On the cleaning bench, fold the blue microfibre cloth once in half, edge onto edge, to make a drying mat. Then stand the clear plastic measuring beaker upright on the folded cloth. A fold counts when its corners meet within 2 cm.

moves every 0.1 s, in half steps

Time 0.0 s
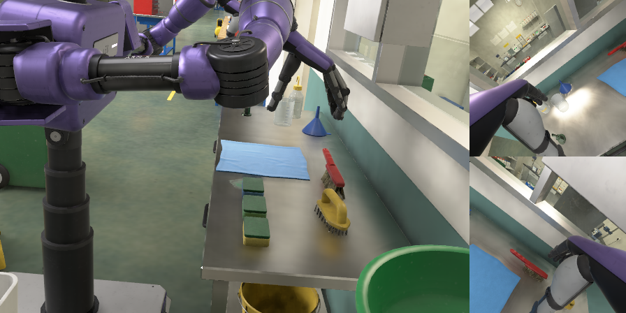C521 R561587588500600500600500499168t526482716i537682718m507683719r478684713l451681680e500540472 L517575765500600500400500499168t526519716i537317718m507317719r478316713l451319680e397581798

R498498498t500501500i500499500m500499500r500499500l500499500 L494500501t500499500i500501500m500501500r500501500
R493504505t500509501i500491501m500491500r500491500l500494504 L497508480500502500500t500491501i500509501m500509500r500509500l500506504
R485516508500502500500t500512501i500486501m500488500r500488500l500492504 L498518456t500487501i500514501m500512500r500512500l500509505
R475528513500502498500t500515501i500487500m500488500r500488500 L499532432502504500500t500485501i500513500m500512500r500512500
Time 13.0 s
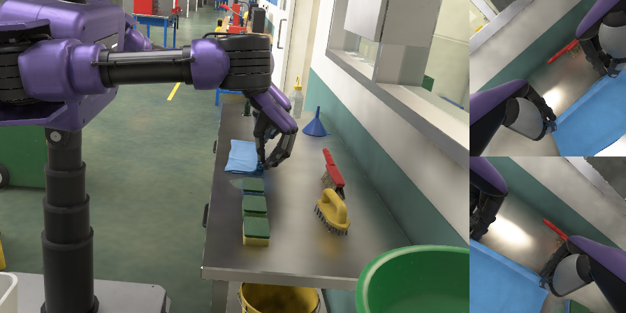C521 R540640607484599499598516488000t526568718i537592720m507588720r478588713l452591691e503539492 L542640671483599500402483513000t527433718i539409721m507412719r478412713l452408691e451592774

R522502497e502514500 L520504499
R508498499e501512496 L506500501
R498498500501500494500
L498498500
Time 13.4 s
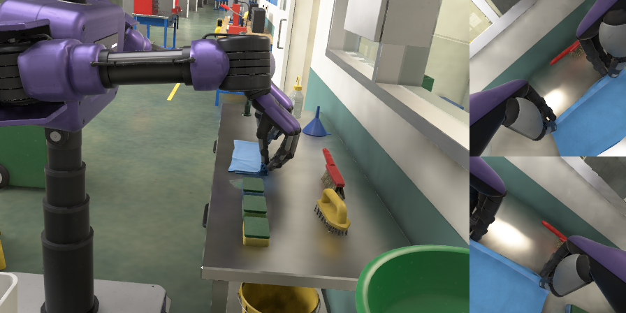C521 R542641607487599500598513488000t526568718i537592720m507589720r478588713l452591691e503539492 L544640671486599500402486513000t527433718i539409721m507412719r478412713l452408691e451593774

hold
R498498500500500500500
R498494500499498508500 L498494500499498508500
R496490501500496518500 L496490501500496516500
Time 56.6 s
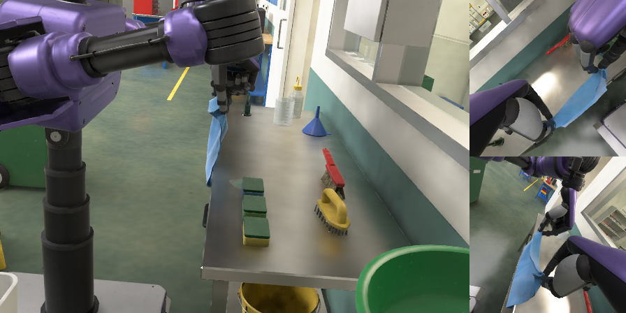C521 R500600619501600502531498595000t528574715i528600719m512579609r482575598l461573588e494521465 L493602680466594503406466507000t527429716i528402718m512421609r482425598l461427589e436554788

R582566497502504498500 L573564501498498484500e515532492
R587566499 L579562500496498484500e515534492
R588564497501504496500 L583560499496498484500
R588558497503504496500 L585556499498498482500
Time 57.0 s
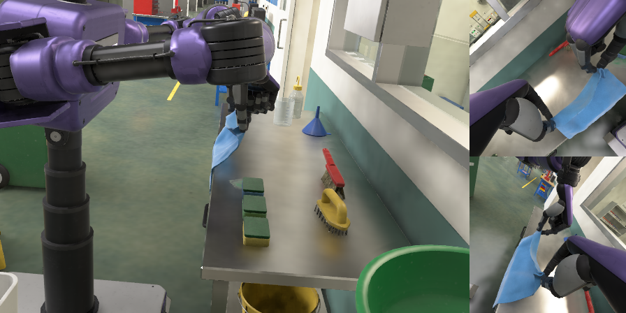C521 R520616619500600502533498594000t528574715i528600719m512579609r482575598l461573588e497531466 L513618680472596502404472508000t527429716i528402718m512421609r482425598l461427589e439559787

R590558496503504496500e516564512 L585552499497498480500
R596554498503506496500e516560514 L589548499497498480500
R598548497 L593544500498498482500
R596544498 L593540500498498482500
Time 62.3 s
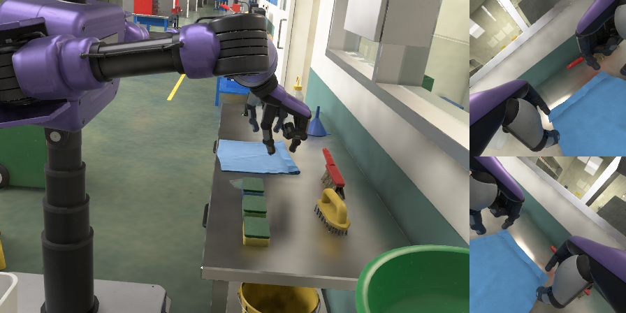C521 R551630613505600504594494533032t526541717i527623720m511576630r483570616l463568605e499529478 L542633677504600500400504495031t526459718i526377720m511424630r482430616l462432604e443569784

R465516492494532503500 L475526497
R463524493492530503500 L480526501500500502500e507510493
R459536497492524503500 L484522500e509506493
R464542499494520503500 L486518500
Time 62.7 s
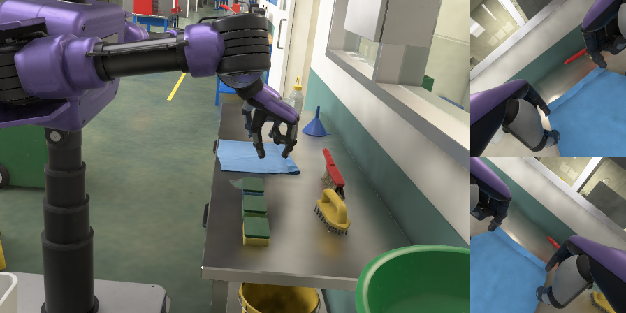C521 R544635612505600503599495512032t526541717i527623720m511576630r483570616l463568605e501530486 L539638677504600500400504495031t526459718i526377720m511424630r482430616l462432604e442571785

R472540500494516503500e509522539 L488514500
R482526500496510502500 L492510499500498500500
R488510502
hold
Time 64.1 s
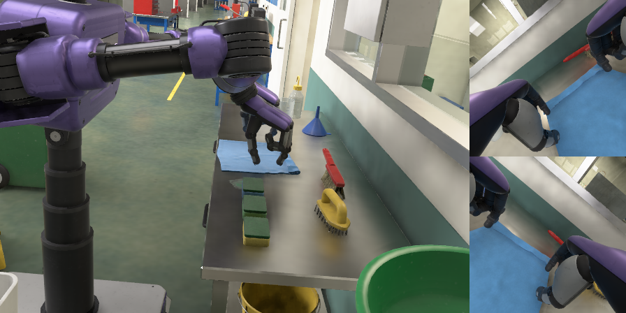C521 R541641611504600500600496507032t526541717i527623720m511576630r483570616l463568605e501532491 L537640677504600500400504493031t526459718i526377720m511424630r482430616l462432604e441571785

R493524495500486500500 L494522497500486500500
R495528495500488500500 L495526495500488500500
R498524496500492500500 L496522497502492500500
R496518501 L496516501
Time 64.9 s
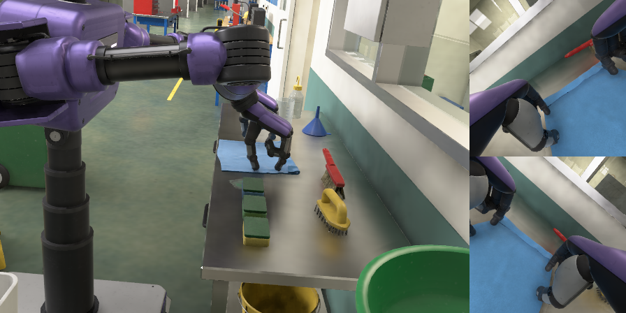C521 R541645610502600500599498515030t525543717i527623720m511576630r483570616l463568605e502535488 L537645676503600500401503485030t526457717i526377720m511424630r482430616l462432604e445575782

Ri499499500
Rt501498501
Rt502498501 Lt501502501
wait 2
Rt501505500i500494500 L498506500t500495500i500506500
R496508499
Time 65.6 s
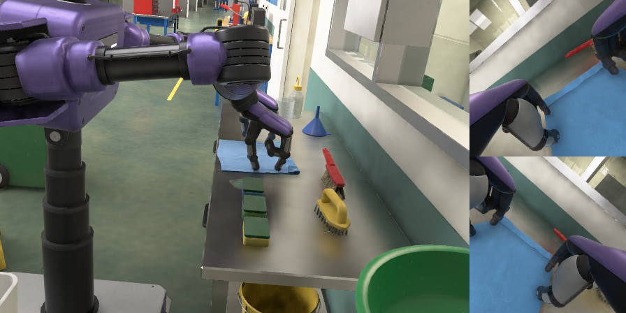C521 R540645610502600500599498515028t526544718i526620720m511576630r483570616l463568605e502535488 L536645676503600500401503485027t526456718i527380720m511424630r482430616l462432604e445574782

Rt500506500i500493500 Lt500495500i500506500
R498508500t500505500i500493500 L498504500t500495500i500506500
Rt500505500i500493500 Lt500495500i500506500
Rt501505500i501493500 Lt500495500i500506500
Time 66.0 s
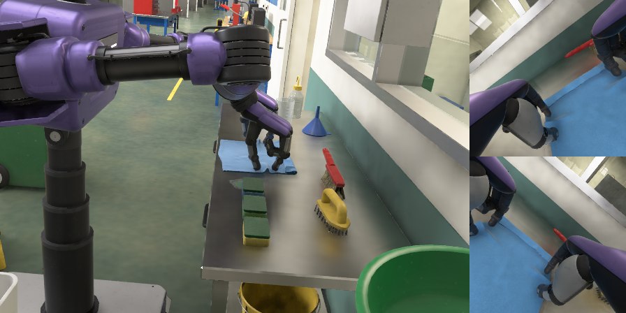C521 R540645610502600500599498515018t526549718i527612720m511576630r483570616l463568605e502535488 L536645676503600500401503485018t526450718i527387720m511424630r482430616l462432604e445575782

Rt501505500i501493500 L498506502t500495500i500507500
Rt501505500i501493500 Lt500495500i500507500
Rt500505500i500493500 Lt500495500i500507500
R498506500t500505500i500493500 Lt500495500i501507500
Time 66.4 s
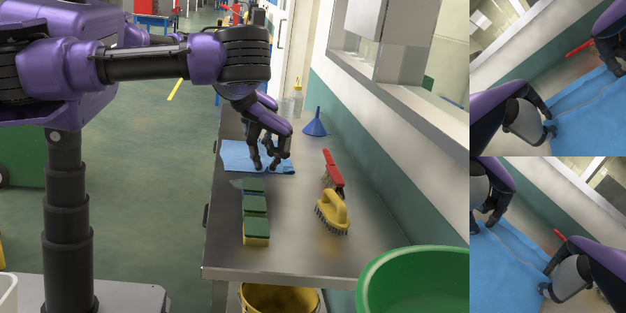C521 R540645610503600500599497515009t526555718i527603720m511576630r483570616l463568605e502535488 L536645677503600501401503485008t526444718i527395720m511424630r482430616l462432604e444575783

Rt500505500i500493500 Lt500495500i501507500
R498508500t500505500i501492500 Lt500495500i501507500
Rt500505500i501492499 L498506500500500500500t500495500i500507500
Rt500505500i501492499 Lt500495500i501508499
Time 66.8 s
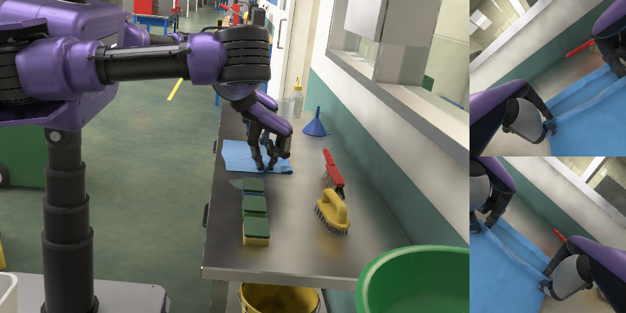C521 R540645610503600500599497515000t526560718i528595720m511576630r483570616l463568605e502535488 L536645677503600500401503485000t526439718i528402721m511424630r482430616l462432604e444575783

Rt500505500i501493499 Lt500495500i501508499
Rt501502499i501497499 Lt500495500i501507499
Rt501512497i502488496m500500497r500500498l501501498 Lt500498499i500503499
Rt502522494i503480493m500499494r500500495l501501495 Lt501488496i502512496m500500497r500500497l501500498
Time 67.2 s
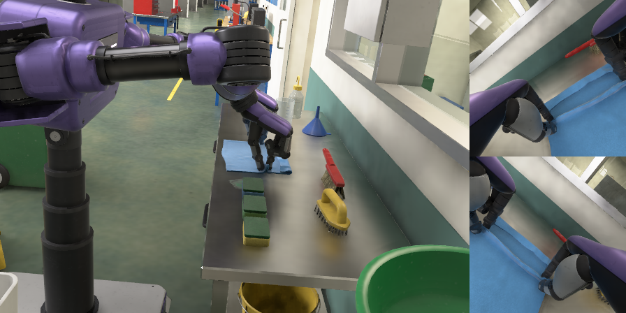C521 R541645610503600500599497515000t526560718i529588719m511576628r483570614l463569603e502535488 L537645677503600500401503485000t526438718i529409720m511424630r482430616l462432604e445575782

Rt503530491i504475490r500500495 Lt502478493i503521492m500501494r500500495l501499495
Rm500500494r500500495l501501496 Lt503470490i505526490r500500495l502499495
Rt503529491i505474490m500500494r500501495l501501496 Lt503469490m500500494r500500495l501499496
R498508498m500500494r500501495l501501496 Lm500500494r500499495l501499496
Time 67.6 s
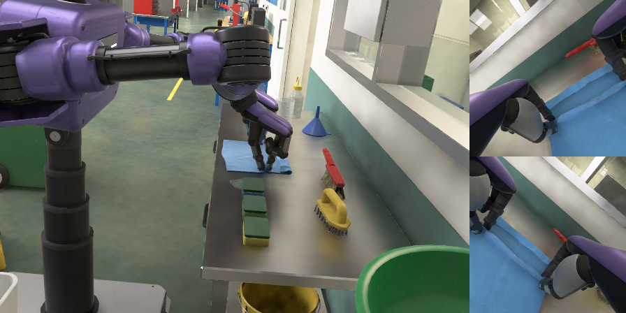C521 R540645610503600500599497515000t527563718i533590720m511575620r483571607l463570597e502535488 L537645677503600500401503485000t529438718i534411720m511425622r483430609l463431598e444575783

Rm500500495r500501495l500501496 Lm500500494r500499495l501499496
Rt502528491m500500495r499501495l500501496 Lm500500495r500499495l500499496
Ri498474489m500500495r499501495l500501496 Lm500500495r500499495l500499496
Rm500501495r499501496l500501496 Lm500500495r500499495l500499496
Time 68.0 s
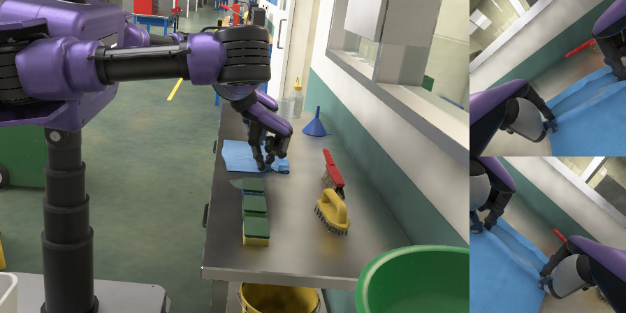C521 R540645610503600500599497515000t527563718i541587720m511576613r483571601l462572592e502535488 L536645677503600500401503485000t529437718i534410720m511425615r483429603l463429593e444575783

Rm500502497r500502497l500501497 Lm500499496r499499496l500499496
Rt502528491i491478490m500502498r500502498l500501498 Lm500498497r499498497l500499497
Rm500502498r499503498 Lm500498498l500498498
Ri495476489 Lm500498498r500497498l500499499
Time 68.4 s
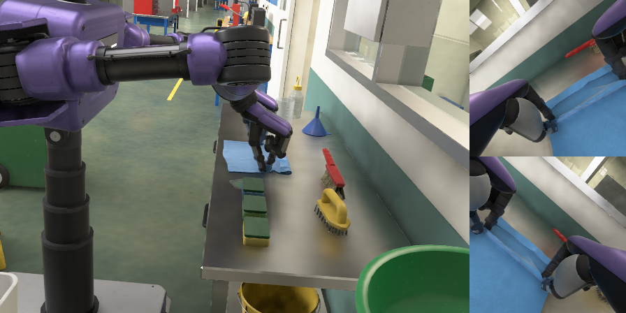C521 R540646611503600500599497515000t518566717i530590720m511578610r482574598l461573589e502535488 L537645676503600500401503485000t529437718i534410720m511422611r482427599l462427589e444575783

Ri504473489r499502499
hold
Ri490478490 Lr499499499
Ri487483492
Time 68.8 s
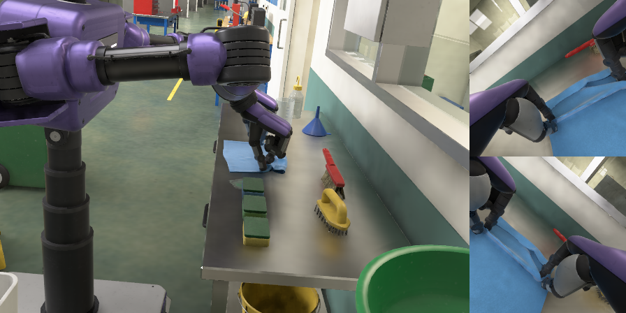C521 R540646611503600500599497515000t516569716i536587719m511579609r482575598l461573589e502535488 L537645676503600500401503485000t529437718i534410720m511421610r482425598l461427589e445575783

Ri493478490
hold
Rt514522493i500474489
Ri493478490
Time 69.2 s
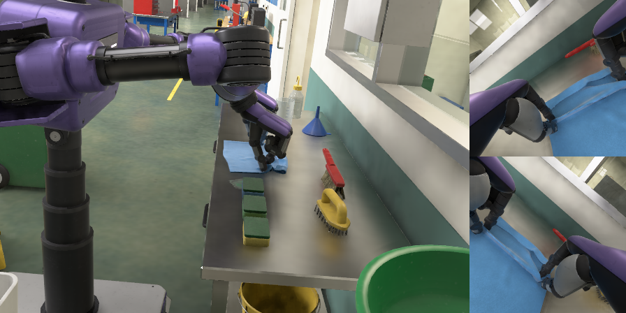C521 R541646610503600500599497514000t520569717i543585719m511579609r482575598l461573589e502535488 L537645676503600500401503485000t529437718i535410720m511421610r482425598l461427589e445575782

hold
hold
Ri500475489
R500506498500500500500
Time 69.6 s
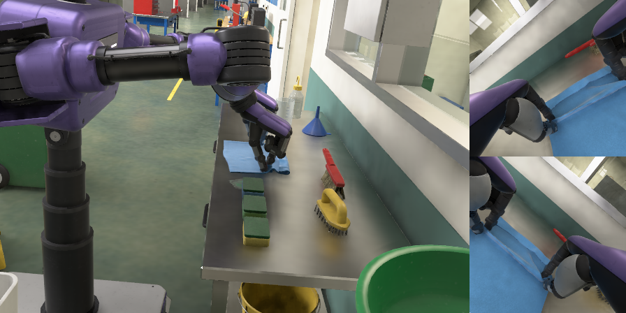C521 R540646610504600500599496514000t514569716i534588719m511579609r482575598l461573589e502535488 L537645676503600500401503485000t529437718i535410720m511421610r482425598l461427589e445575782

hold
hold
R494488499 L496490501
R490470499 L490472501
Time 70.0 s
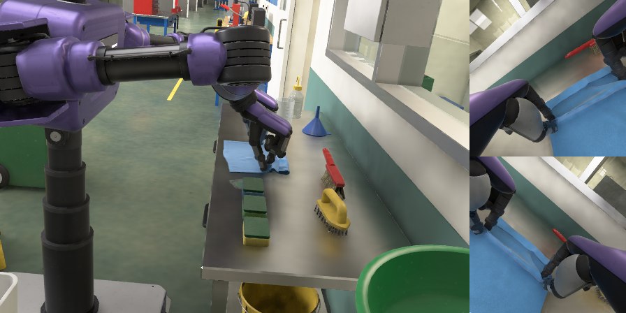C521 R540644610503600501599496514000t515569716i535587719m511579609r482575598l461573589e502535488 L536644676503600500401503485000t529437718i535410720m511421610r482425598l461427589e445574783

R478452499500500502500 L478452501500500502500
R463444497499500506500e494478489 L466442500501500508500
R461448497499500506500e493474495 L464448499501500510500
R469460496499500506500 L470462500501500510500
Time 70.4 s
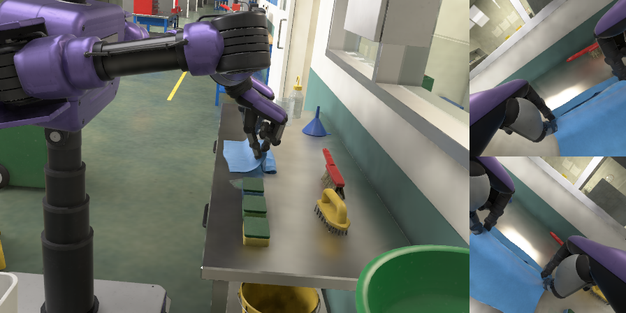C521 R533633610501600501599499514000t515569716i535587719m511579609r482575598l461573589e500529486 L530633676500600500401500485000t529437718i535410720m511421610r482425598l461427589e444570783

R480480499 L482480500
R492492499
L498498500
hold
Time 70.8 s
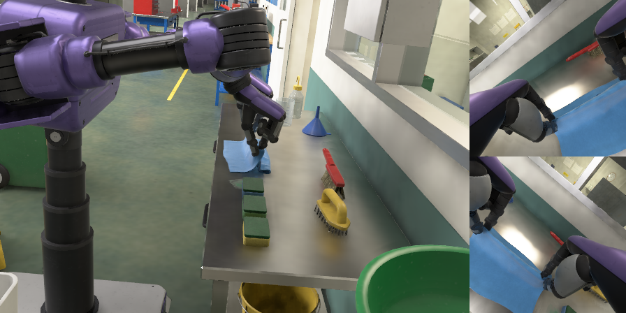C521 R532632610499600501599501514000t515569716i535587719m511579609r482575598l461573589e500527485 L528632676497600500401497485000t529437718i535410720m511421610r482425598l461427589e445569783

hold
R478484499499500504500 L478484499499500506500
R457470497499500508500 L458470499500500512500e510484497
R439456496499500510500 L441456498500502516500e511476494
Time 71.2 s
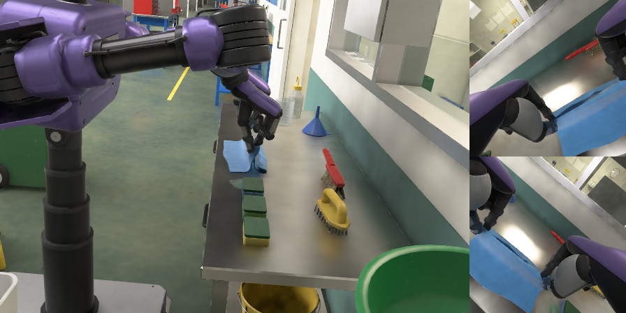C521 R526628609495600501599504514000t515569716i535587719m511579609r482575598l461573589e499525485 L522628676492600499401492485000t529437718i535410720m511421610r482425598l461427589e444567784

R427450495498498512500 L431450497501502520500e517476490
R423450496498498514500 L425450496499500524500e521478487
R421452496498500516500 L423452498499500526500
R417458497496500517500 L419456496501502524500
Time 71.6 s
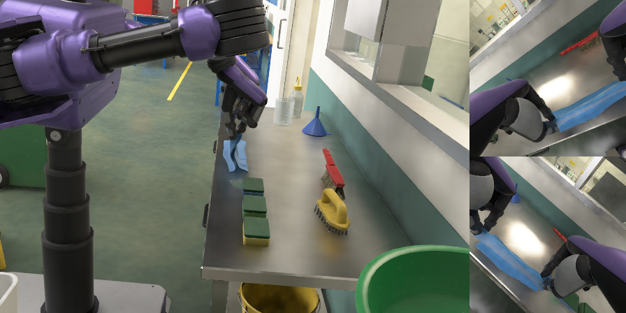C521 R509618608487599501598513514000t515569716i535587719m511579609r482575598l461573589e497519483 L506617675478598498404478485000t529437718i535410720m511421610r482425598l461427589e444561784

R411466495496498515500e496490501 L415464495501502524500
R409476496496498515500 L413476495501502522500
R411486497498498514500 L415486497501502520500e509494495
R423490498498498512500 L423490496500502518500e507492495
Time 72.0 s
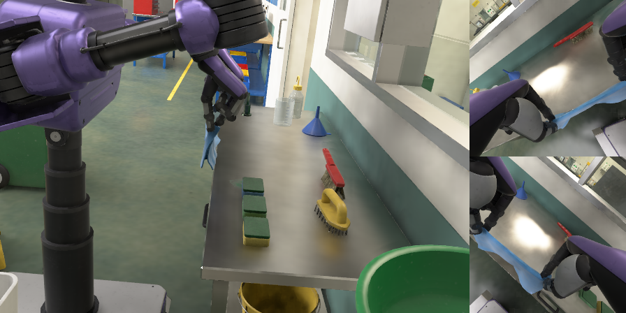C521 R490613607479598501597520514000t515569716i535587719m511579609r482575598l461573589e496515484 L487613674467595497407467485000t529437718i535410720m511421610r482425598l461427589e443558785

R431492497497498510500 L433492497500502516500
R443494497497498508500 L445492497502502514500
R457498497497498508500 L458496499502502512500
R476498499 L476496499
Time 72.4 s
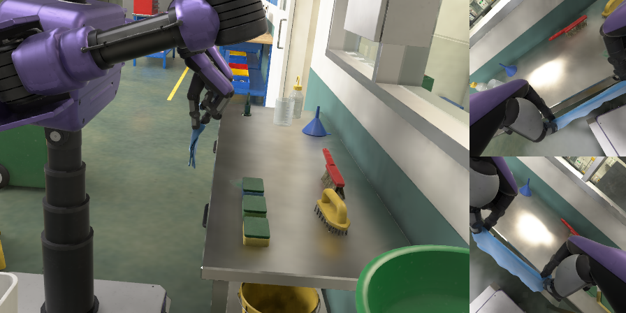C521 R480612606476597500596524514000t515569716i535587719m511579609r482575598l461573589e496513486 L476612673462592498409462485000t529437718i535410720m511421610r482425598l461427589e441556786

hold
L498498498501500506500
hold
hold
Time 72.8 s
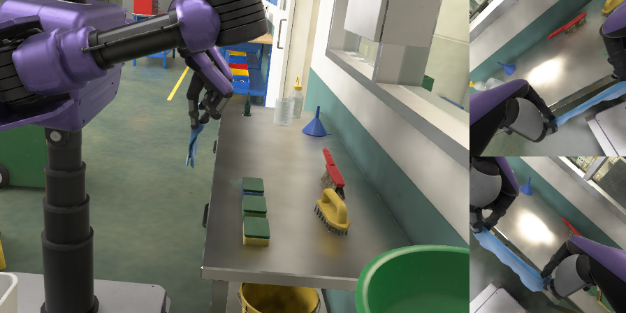C521 R480612606475597499596525514000t515569716i535587719m511579609r482575598l461573589e496513487 L476612673459591498410460485000t529437718i535410720m511421610r482425598l461427589e442556785

hold
hold
hold
hold
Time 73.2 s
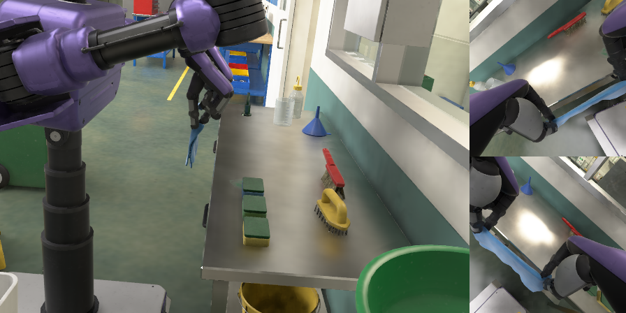C521 R480612606474597499596526514000t515569716i535587719m511579609r482575598l461573589e496514487 L476612673459591498410459485000t529437718i535410720m511421610r482425598l461427589e443556785

hold
hold
hold
hold
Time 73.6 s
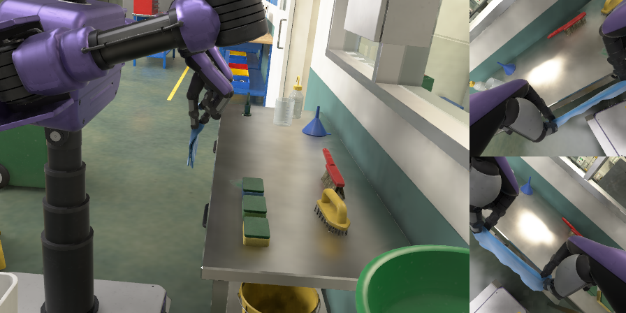C521 R480612606474597499596526514000t515569716i535587719m511579609r482575598l461573589e496514487 L476612673459591498410459485000t529437718i535410720m511421610r482425598l461427589e443556785

R496524499 L498524500
R498552500 L498552500
R508576501e518556498 L508576501
R524580501e517558492 L525578503498500496500
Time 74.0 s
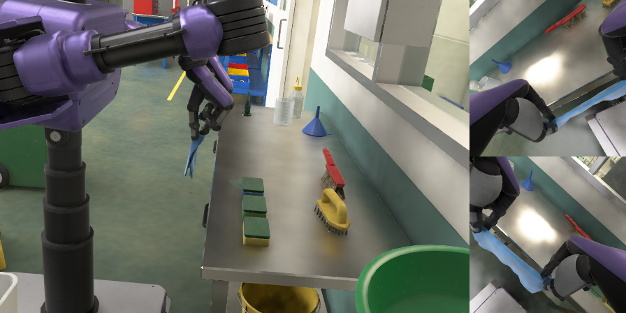C521 R481624607474597498595526515000t515569716i535587719m511579609r482575598l461573589e498519488 L477624673458591498410459486000t529437718i535410720m511421610r482425598l461427589e442561785

R549562502e514552482 L549560504499500490500
R575538502501500496500e509540477 L573536505500500482500
R593520504 L589520505499498480500
R597516504501502494500 L591514504499498480500
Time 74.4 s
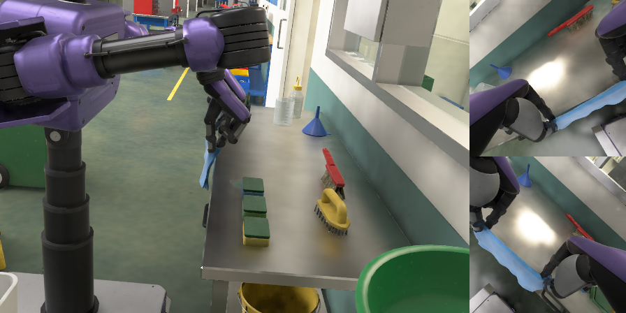C521 R498633608474597497595526515000t515569716i535587719m511579609r482575598l461573589e500526487 L494632674466594499407466486000t529437718i535410720m511421610r482425598l461427589e442566785

R599512503503502492500 L592512506501498478500e517512490
R597512504 L592512506501498478500
R597512502505502491500e504528487 L593510504499500476500
R597516502505502489500e505530491 L592514506499500476500
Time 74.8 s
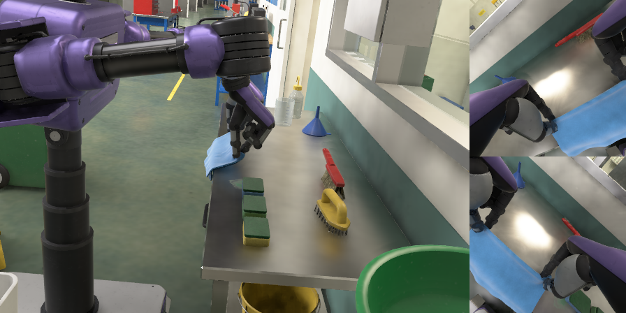C521 R519636609476597498596524515000t515569716i535587719m511579609r482575598l461573589e501530485 L515635675477597500404477486000t529437718i535410720m511421610r482425598l461427589e446568783

R595514504e506530497 L588516507501498474500
R587512503503502490500e506528503 L583514505501498474500
R577510502e507530505 L573510505499498478500
R565508502503502490500e506530501 L561508504497500480500
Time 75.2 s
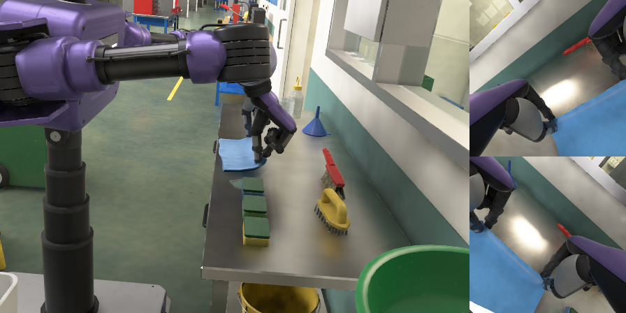C521 R537639610479598498597521515000t515569716i535587719m511579609r482575598l461573589e501534486 L533639677489599500402489486000t529436718i535409721m511421610r482425598l461427589e448571781

R553508501e504524501 L549508504500500482500
R538504501503500492500 L537504503500498486500e511512493
R520502499 L519504504499498490500e507508493
hold
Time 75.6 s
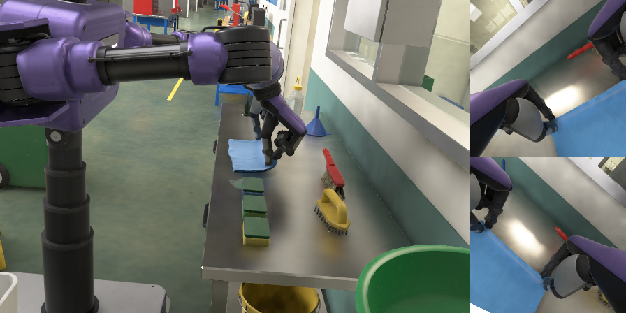C521 R545640610481598498597519515000t515569716i535587719m511579609r482575598l461573589e502535487 L541640677495600500401495485000t529436718i535409721m511421610r482425598l461427589e449572780

L494498501
hold
hold
hold
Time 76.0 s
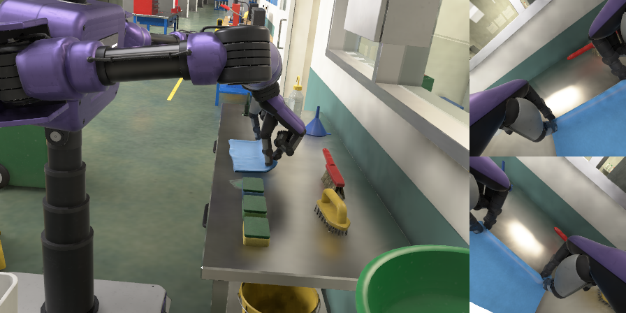C521 R545641610482598499597518515000t515569716i535587719m511579609r482575598l461573589e502535487 L541640677496600500401496485000t529436718i535409721m511421610r482425598l461427589e448572781

hold
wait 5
Lt500472491
Rt513513496i498484493m500499503r500499502l501499502 Lt499486495i497514494m500501503r500501503l501501502
Rt512491501i495510500m500499510r500499506l502497506 Lt497520501i493476502m500501510r501505506l502503506
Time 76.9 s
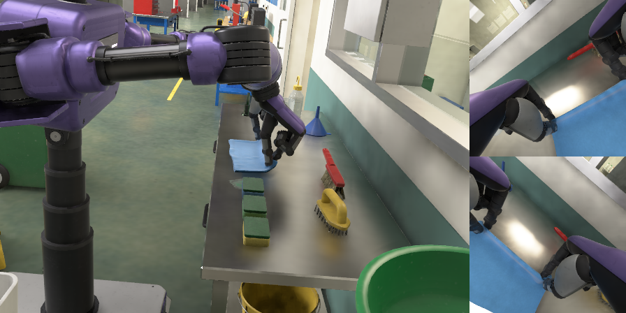C521 R545641610483598499597517515000t514569716i534588719m511578610r482575599l461573590e502535487 L541640677497600500401497485000t528436718i533408721m511422611r482425598l461427589e448572781

Rt512473502i494529502m500498517r500499510l501498509 Lt499541502i494449501m500505515r500503510l502504512
Rt512471502i494535500m500499515r500497513l501497511 Lt500551501i496445501m500502514r500502514l501502507
Rt503478501m500500504l501498508 Lt500536498i499470498m500500509l500501504
Rt500492500i498512499m499500504r500498506l501498505 Li499485497m500498505r500501505l500500503
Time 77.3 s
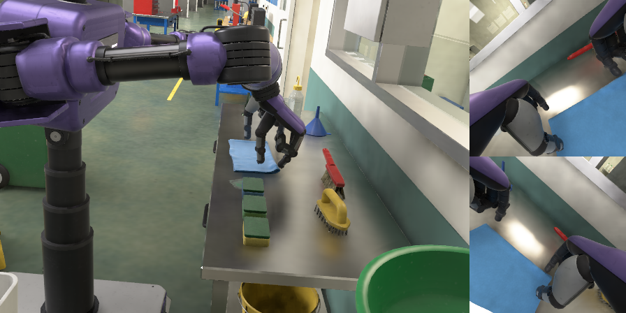C521 R545641610483598499597517515033t526540718i526621720m511577627r482571613l462568602e502535487 L541640677497600500401497485068t527485719i527355721m511425628r483430614l462431599e448572781

Rt500499500l501500502 Lr500500502
Ri500501500 Lt500501500l501500503
Rm500500501r500500501 Ll501500502
Ll501501502
hold
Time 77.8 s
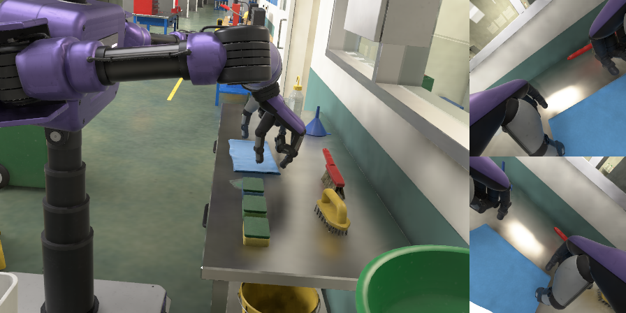C521 R545641610483598499597517515036t527538718i526626719m511576630r482571616l463568604e502535487 L541640677497600500401497485078t526490718i526347719m511424630r483430616l463432604e448572781

L498496500
R498490500 L498482500
R498480500 L498460500
R496470501 L501434508500502500500
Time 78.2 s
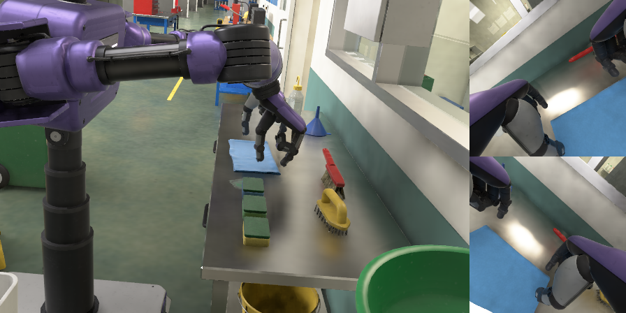C521 R545638610483598499597517515036t527538718i526626719m511576630r482571616l463568604e502534487 L541635677497600500401497485078t526490718i526347719m511424630r483430616l463432604e448571781

R496464499 L504420518500506500500
R495460495 L511414535500514500500
R493454489500500500500 L517416550500520500500
R485452480500502498500 L523428568500522500500e459474527
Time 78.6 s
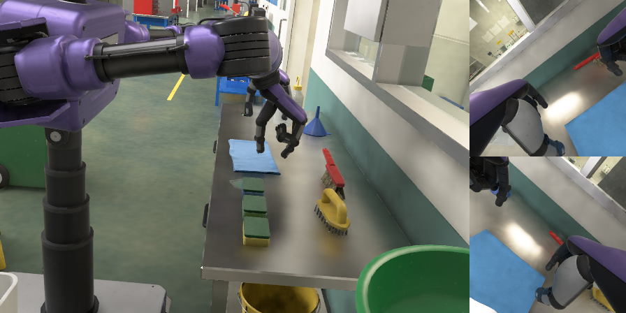C521 R544629608484599499598516514036t527538718i526626719m511576630r482571616l463568604e500530484 L544617686497600501400497497078t526490718i526347719m511424630r483430616l463432604e443565784

R480454470500502498500 L527446581498520498500
R479458464500502498500 L530468591498516496500
R481460462500504498500e490484469 L533484597498514496500
R477462463498502498500 L533492599498514496500
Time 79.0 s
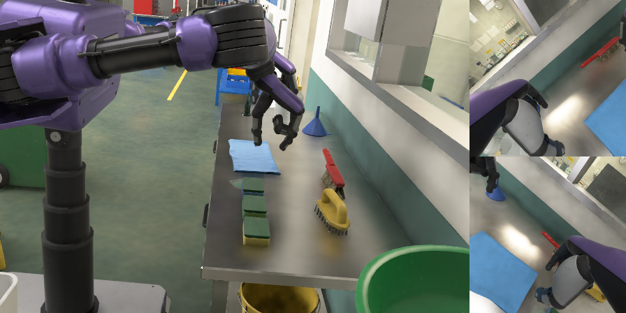C521 R540620601487599501599512512036t526538718i526626719m511576630r482571616l463568604e498524476 L551612705497600501401497512078t526490718i526347719m511424630r483430616l463432604e431561791

R477462461498502498500 L533492599498514496500
R477462461496502499500 L531494599499512494500
R479462460496502501500 L533496599499512494500
R479464464496502501500 L533494599499512494500e498502500
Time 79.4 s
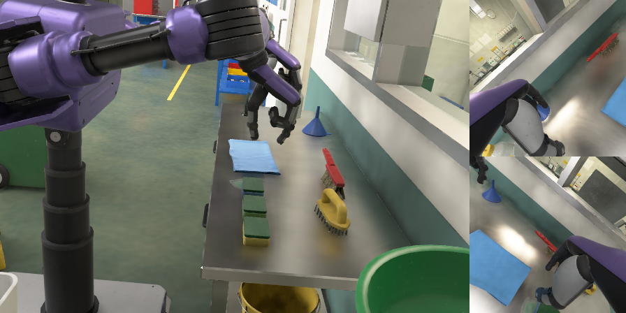C521 R536612592491600501599509510036t526538718i526626719m511576630r482571616l463568604e494519468 L558610726498600500403498524078t526490718i526347719m511424630r483430616l463432604e422561794

R480468466498502500500 L533494599499512496500e508500497
R482470470498502500500 L531496597501512496500e515504494
R484474472498502500500 L530498595501512496500e519504493
R487476475496502501500 L527504585501506496500e525508491
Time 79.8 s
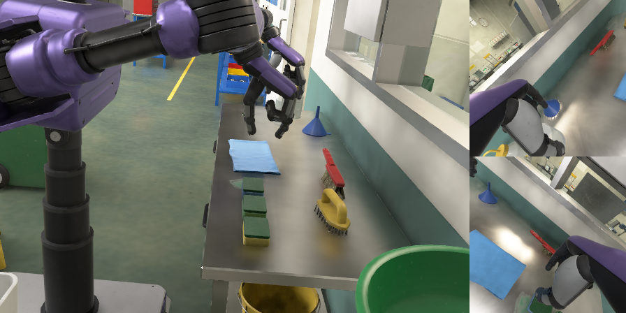C521 R533606586493600501599507509036t526538718i526626719m511576630r482571616l463568604e490515461 L565610747498600499407499536078t526490718i526347719m511424630r483430616l463432604e420560795

R485482478 L524510574e527510490
R490478483498502500500 L519508556e531510488
R488486483 L514508543e533510488
R493488493 L509504523
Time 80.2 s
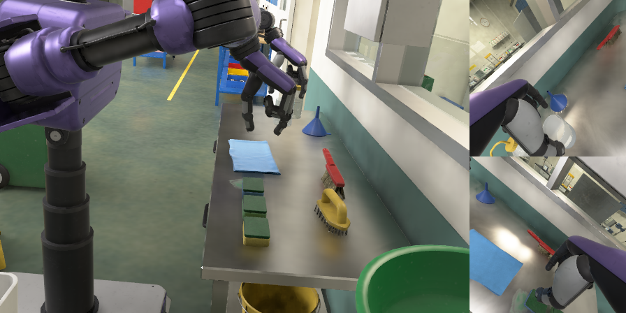C521 R531603582494600501600506507036t526538718i526626719m511576630r482571616l463568604e488512457 L570612758499600499406499535078t526490718i526347719m511424630r483430616l463432604e421561794

R494500497 L499506508
L498500500
hold
hold
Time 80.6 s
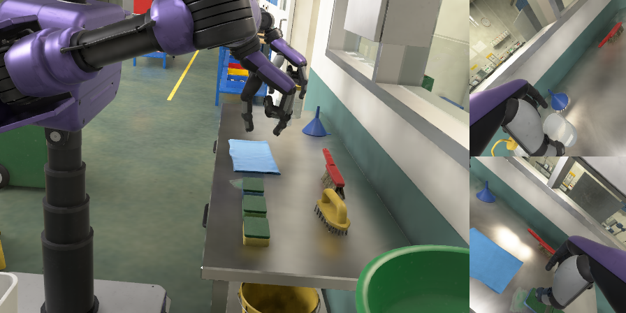C521 R531603582493600500599507508036t526538718i526626719m511576630r482571616l463568604e488512457 L570612759500600500406500534078t526490718i526347719m511424630r483430616l463432604e421561795

hold
R498498500
L498498498
L498498498
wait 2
